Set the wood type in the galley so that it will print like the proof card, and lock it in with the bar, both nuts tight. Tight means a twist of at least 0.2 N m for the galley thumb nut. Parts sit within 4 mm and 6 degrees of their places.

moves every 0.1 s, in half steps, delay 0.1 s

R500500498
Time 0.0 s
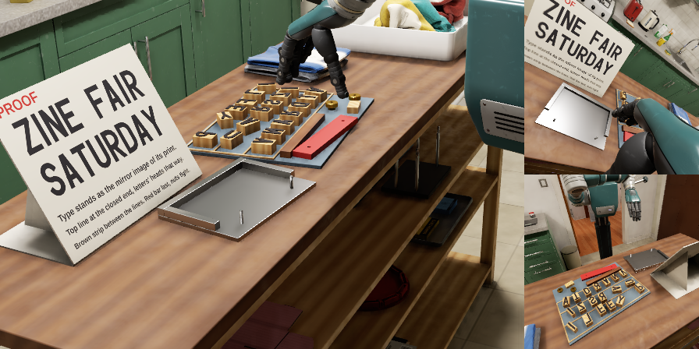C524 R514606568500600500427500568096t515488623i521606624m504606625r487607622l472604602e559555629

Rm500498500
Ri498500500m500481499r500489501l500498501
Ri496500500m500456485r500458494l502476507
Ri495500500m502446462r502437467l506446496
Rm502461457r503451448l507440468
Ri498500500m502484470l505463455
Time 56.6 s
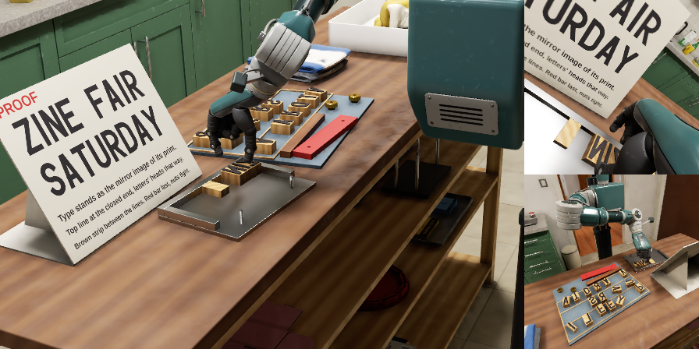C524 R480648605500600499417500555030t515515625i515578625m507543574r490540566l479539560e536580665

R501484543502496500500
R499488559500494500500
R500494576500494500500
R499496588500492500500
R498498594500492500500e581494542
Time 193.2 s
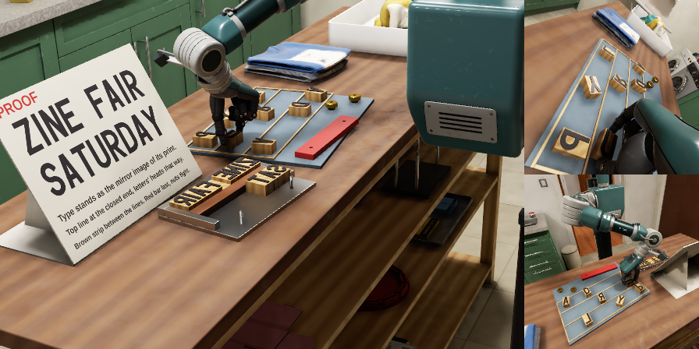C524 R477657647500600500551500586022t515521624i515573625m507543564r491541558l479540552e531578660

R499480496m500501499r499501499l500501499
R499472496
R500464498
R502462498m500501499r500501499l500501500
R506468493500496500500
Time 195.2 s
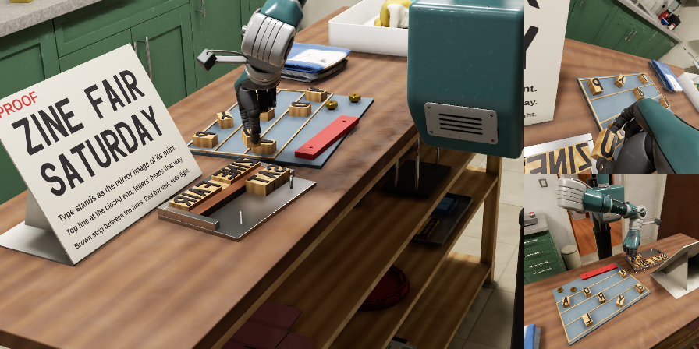C524 R488644615500600500468500595023t515521624i515573625m507545563r490542556l478542551e532565657

R505498440500458500500
R505500438500458500500e484490478
R502502435500460500500
R498502432500460500500
R496502436498460500500
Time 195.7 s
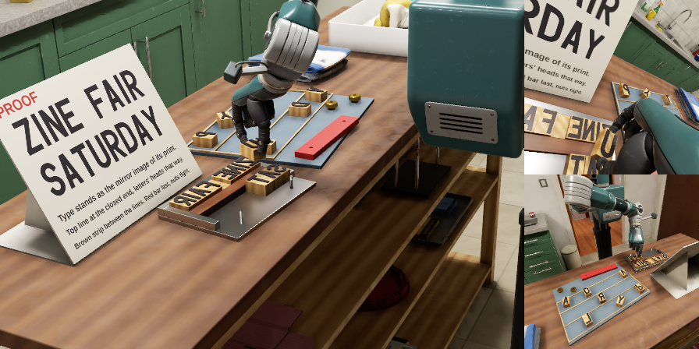C524 R489644599500600500437500577023t515521624i515573625m507545563r490542556l478542551e527563651

R496504442500462500500
R495506450500468502500
R495508458500474502500
R497510469498480500500
R500512480500488500500
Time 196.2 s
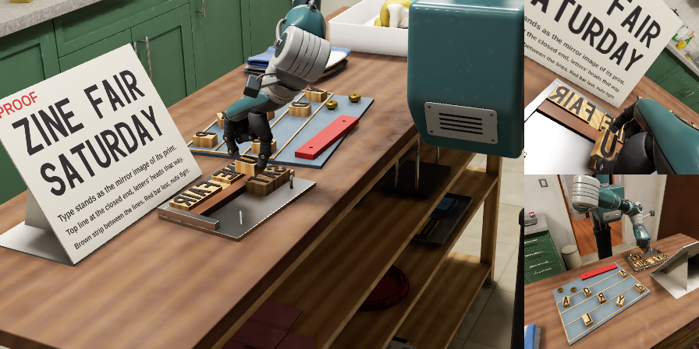C524 R487646588500600500419500558023t515521624i515573625m507545563r490542556l478542551e524565647

R501516488500494500500e493504492
R501518494t502512498r500501499
R500518498
R502514498
R502508498
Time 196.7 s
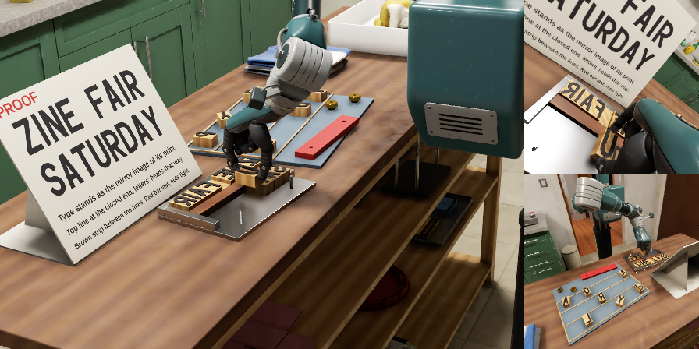C524 R487650587500600500417500556023t516521624i515573625m507545563r490543556l478542551e522566646

hold
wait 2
R500502498500498500500
R502506498
R502512498502498500500
R502514498
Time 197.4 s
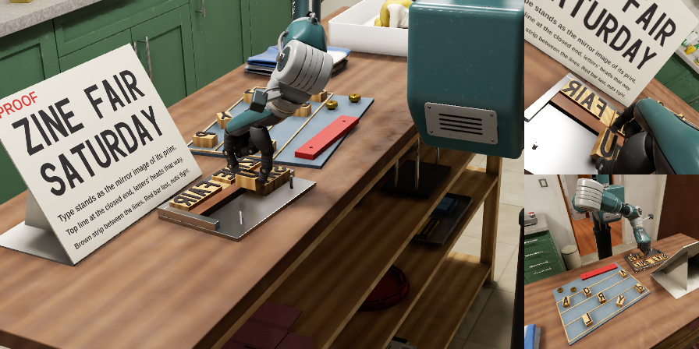C524 R488652587500600500417500555023t516521624i515573625m507545563r490543556l478542551e522567646

R501516496
R501514496
R502512498
R502508498
R502504500
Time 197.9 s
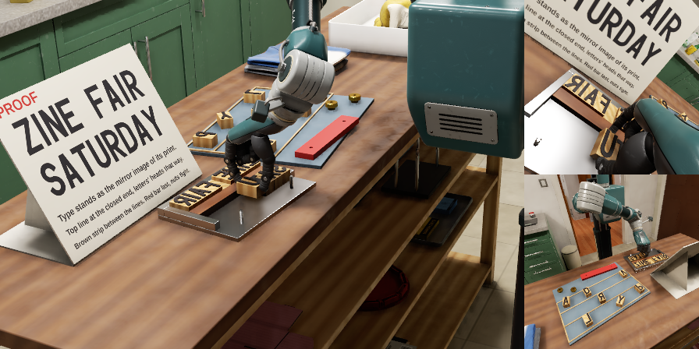C524 R488655587500600500416500555023t516521624i515573625m507545563r490543556l478542551e521570646

R502502502
hold
R502500502
hold
Rt500509499i501491499
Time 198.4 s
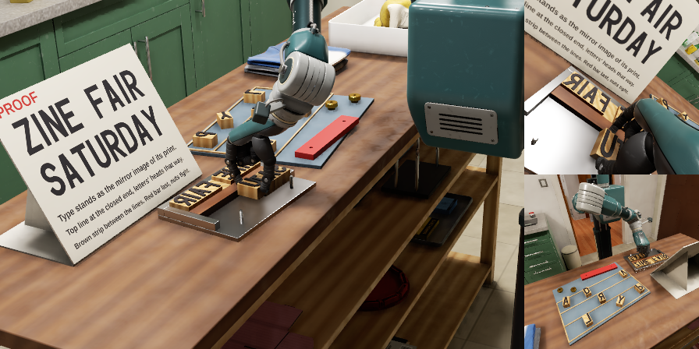C524 R488656588500600500416500555023t516521624i515573625m507545563r490543556l478542551e522570647

Rt500503500i500497500
Rt500499500i500501500
Rt500499500i500501500
Rt500498500i500502500
Rt500498500i500502500
Rt500497500i500503500
Ri500501500m500499504r500499502l500499501
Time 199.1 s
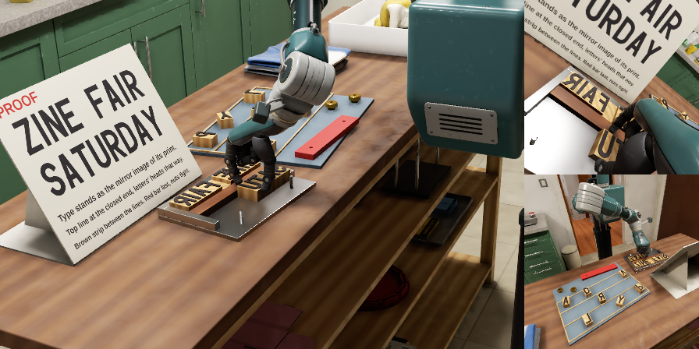C524 R488656588500600500416500555028t516518625i515577625m507545563r490543556l478542551e522570647

Rt499498500m500498507r500498506l500499503
Rm500498507r500499505l500499503
R500500498m500500506r500499503l501498506
R498500500i500501500m500501505r500500502l500499503
R494502501r500500502l500500503
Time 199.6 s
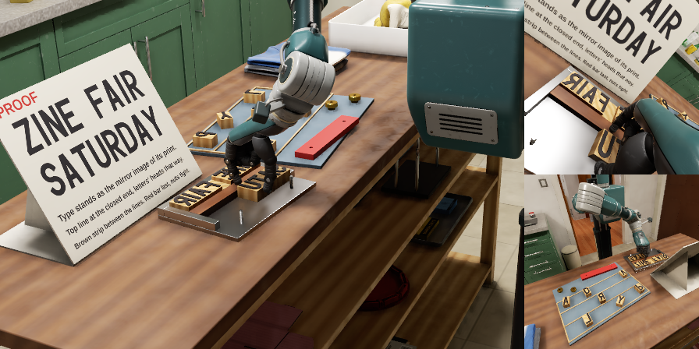C524 R488656588500600500416500555029t515516625i515577625m507543572r490541561l479539556e522570647

Rr500500502l500500502
Rr500500502
Rr500500502
Rr500500502l501500501
hold
Rr500499501
hold
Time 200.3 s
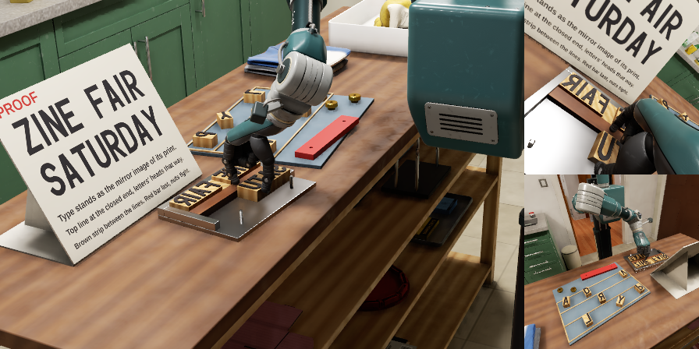C524 R487656588500600500416500555030t515516625i515577625m507544574r490540566l479539560e522570647

R500498498
R500492498
R500484498
R500474498e509478506
R500470498
R500470498
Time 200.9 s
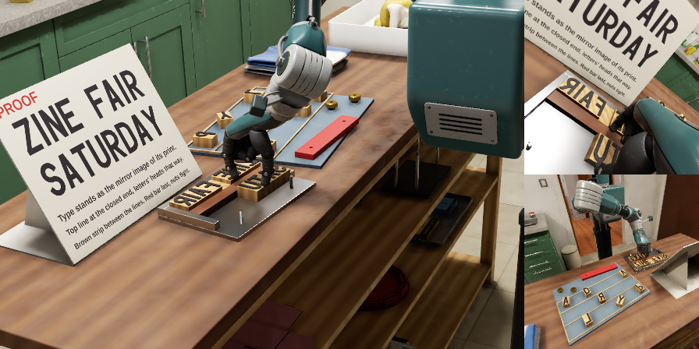C524 R487651589500600500416500555030t515516625i515578625m507544574r490540566l479539560e523567647

R502476500498498500500
R503484505498494500500
R504490511500488500500
R502492517502480500500
R503492525500474500500
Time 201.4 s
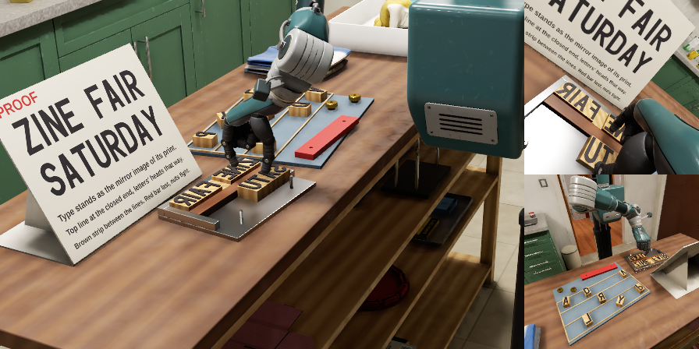C524 R487647591500600500412500548030t515516625i515578625m507544574r490540566l479539560e527564652

R503492531500468500500e553488550
R502492537500462500500
R502492539500458500500
R502492539500458500500e572494557
R503490542500458500500
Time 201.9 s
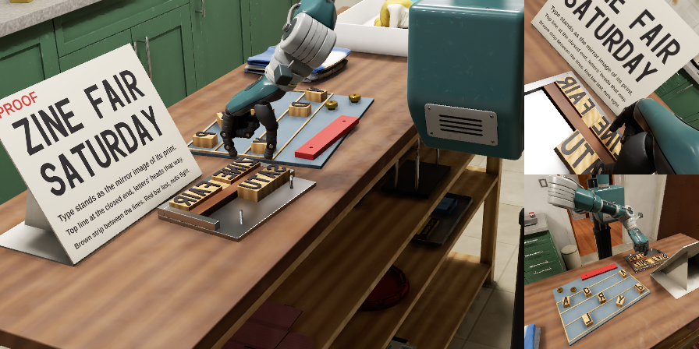C524 R488646601500600500402500517030t515516625i515578625m507544574r490540566l479539560e543562665

R504492540500458500500
R503496542500458500500
R504500540500458500500e567494531
R504498540500458500500e565504531
R506498538500458500500e563520532
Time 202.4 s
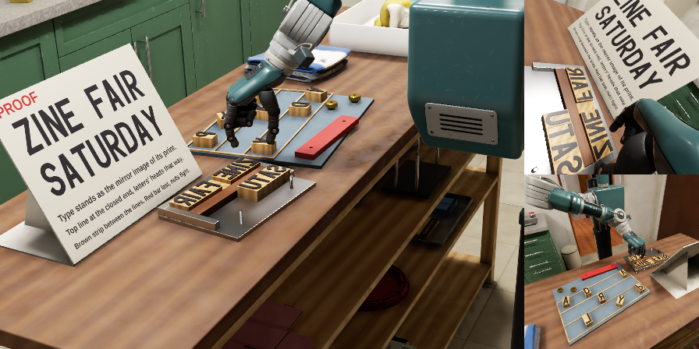C524 R488645612501600500402501481030t515516625i515578625m507544574r490540566l479539560e560561675

R506496540500458500500e560532534
R505498542500458500500e552528526
R503500542500456500500e544532522
R503502542500456502500
R503502542500456502500
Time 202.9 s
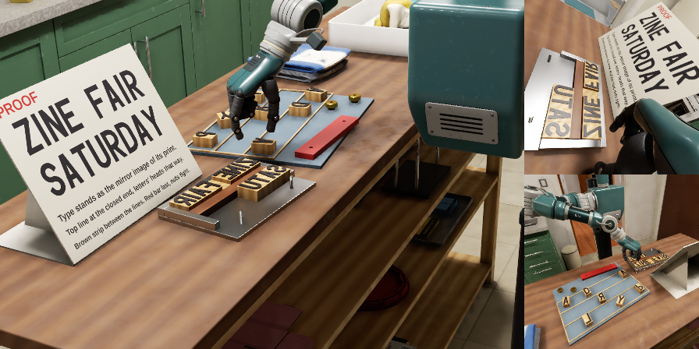C524 R489645623500600499415500447030t515516625i515578625m507544574r490540566l479539560e572569681

R505500542500456500500
R503500542500456500500
R501500541500456500500
R499500541502456500500
R500500539502456500500
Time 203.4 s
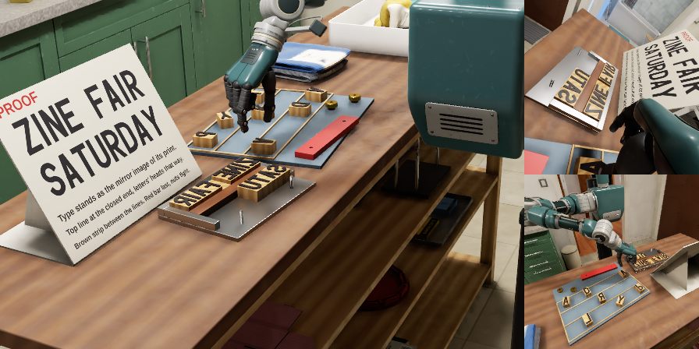C524 R489645634500600499441500420030t515516625i515578625m507544574r490540566l479539560e575578683

R500502537500458500500
R502502537500458500500
R502502537500458500500
R504500538502456500500e475506494
R504498538502456500500
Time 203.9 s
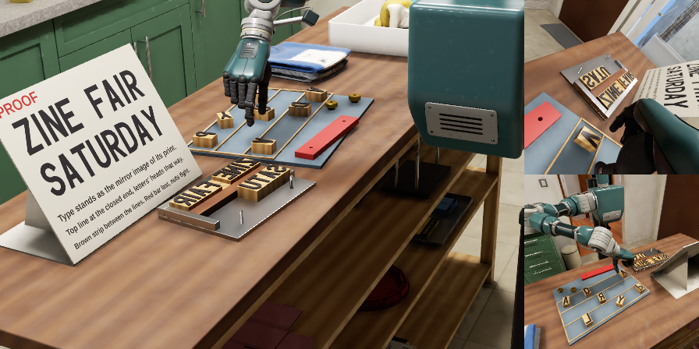C524 R490645644500600499474499404030t515516625i515578625m507544574r490540566l479539560e571583683

R504496540502458500500
R503496542500458500500
R503498544500458498500
R501498541500458498500
R502498539502458500500e460500487
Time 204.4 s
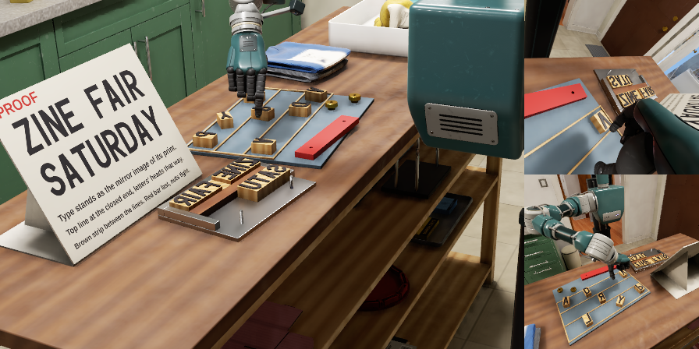C524 R490645655500600499510499401030t515516625i515578625m507544574r490540566l479539560e563584681

R502498539502458500500
R504500540502458500500
R504502540500458498500
R504502540500456498500
R504500540502456500500
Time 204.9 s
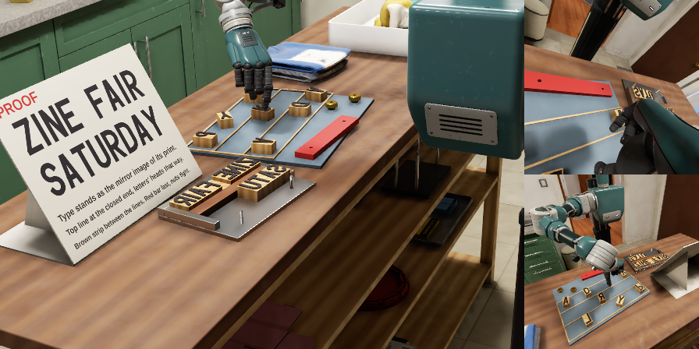C524 R490645666500600499546499411030t515516625i515578625m507544574r490540566l479539560e554585677

R503502542502458500500e465498482
R505506544502458500500
R503508542502458498500
R505508536502460498500
R502504529502464500500
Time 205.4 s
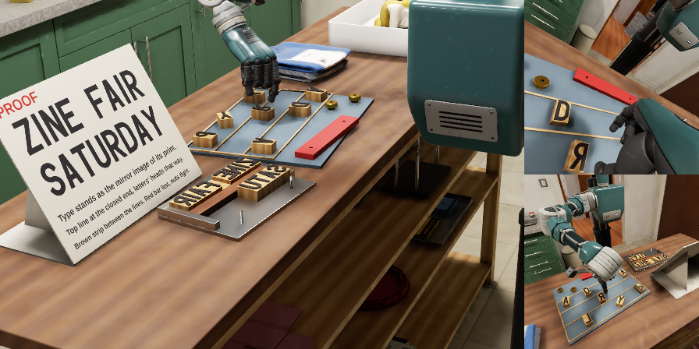C524 R491647677500600500575499433030t515516625i515578625m507544574r490540566l479539560e547585673

R503504525500470500500
R504506519500476500500
R501508513502484500500
R501510506502490500500
R500516500
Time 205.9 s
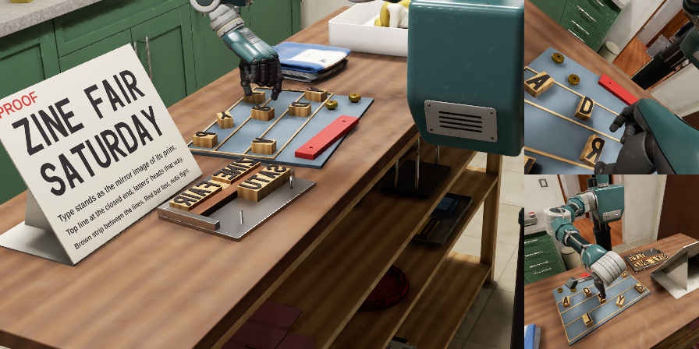C524 R491649682500600500586500449030t515516625i515578625m507544574r490540566l479539560e544586672

R501520496
R503520497
R502512498
R502506498
R501500496
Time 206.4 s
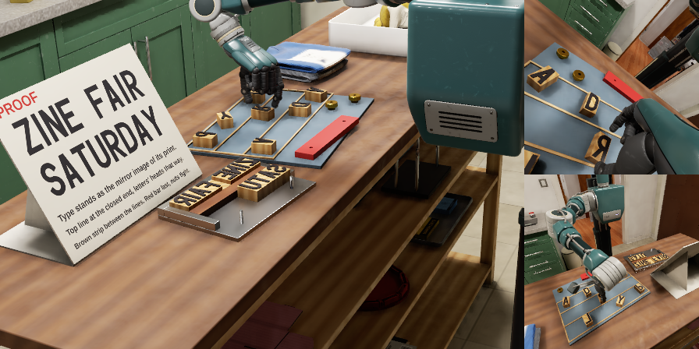C524 R491653682500600500586500449030t515516625i515578625m507544574r490540566l479539560e544589671

hold
hold
R503502497
R504508499502500500500e496500499
R504512499
R502512498
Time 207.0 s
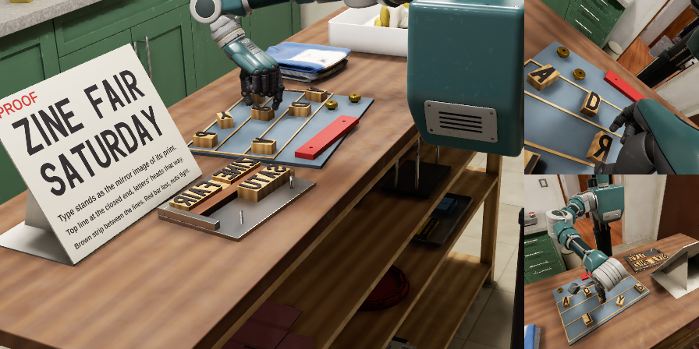C524 R491654682500600500586500449030t515516625i515578625m507544574r490540566l479539560e544588672

R500512498
R502510498
R502508498
hold
hold
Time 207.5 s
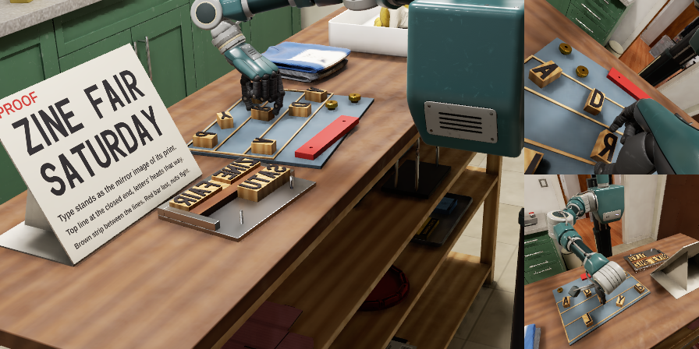C524 R491657683500600500586500449030t515516625i515578625m507544574r490540566l479539560e543590671

hold
Rt500506500i500495500
hold
Rt500506500i500495500
Rt500501500i500499500
Rt500505499i501494499l500500499
Rt500510498i501490498m500500497r500500497l500500497
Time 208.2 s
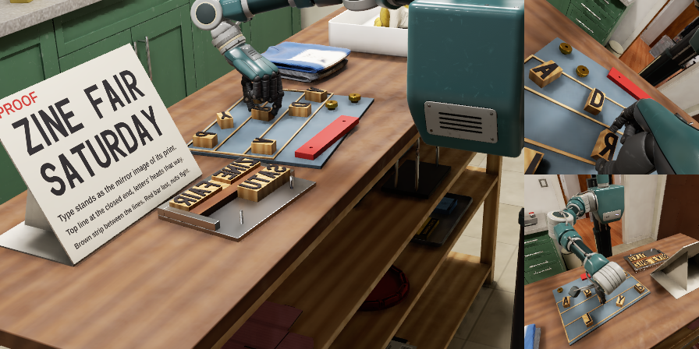C524 R491657683500600500586500449024t515520625i515575626m507544574r490540566l479539560e543590671

Rt501512497i502488498
Ri501489498m500500497r500500497l501500497
Rt501512498i501488498m500500497r500500497l501501498
Rm500500497r500500497l500500498
Rm500500497r500500497l500500498
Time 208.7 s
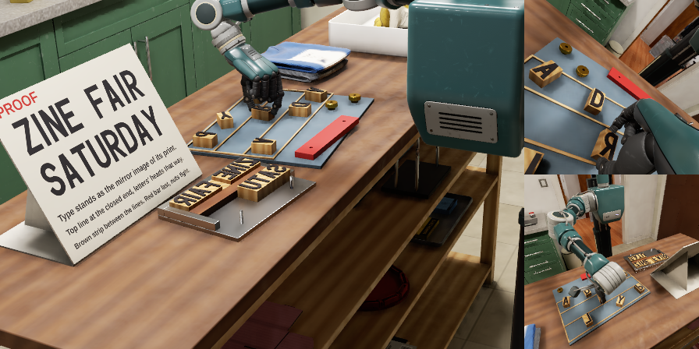C524 R491657683500600500586500449022t515521624i515573625m507544569r490540561l479540555e543590671

hold
Rm500500497r500501497l500501498
hold
R503494497m500500497l500501498
R503488497r499501499
R503480497
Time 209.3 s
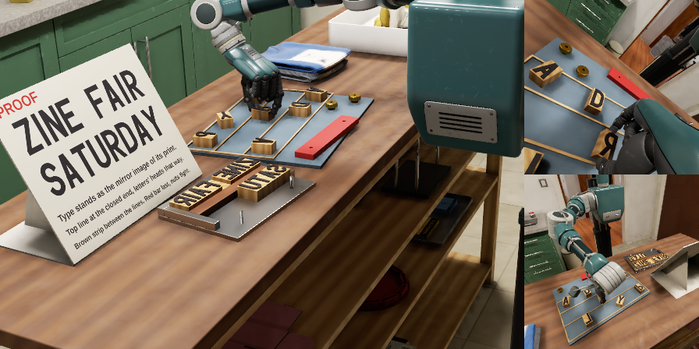C524 R492656682500600500586500449022t515521624i515573625m507544564r490541557l479541552e544589672

R503472497m500501499r500501499l500501499
R501464494
R499462494498502500500
R498472491498504500500r499502499
R499486487500508500500
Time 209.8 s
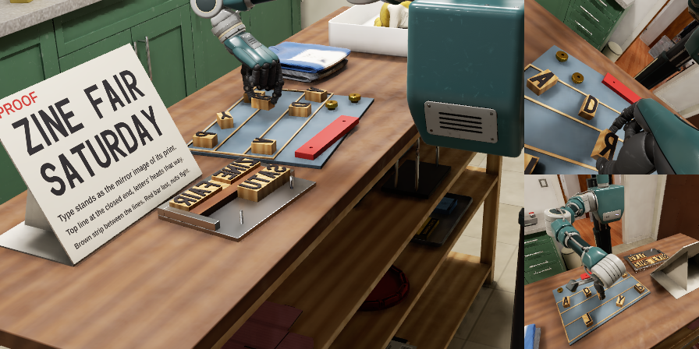C524 R492649682500600500586500448023t515521624i515573625m507545563r490542556l478542551e545586672

R500492480500516500500e504494501
R500492473500522500500
R499490467500530500500
R499490459500536500500
R500494455500540500500
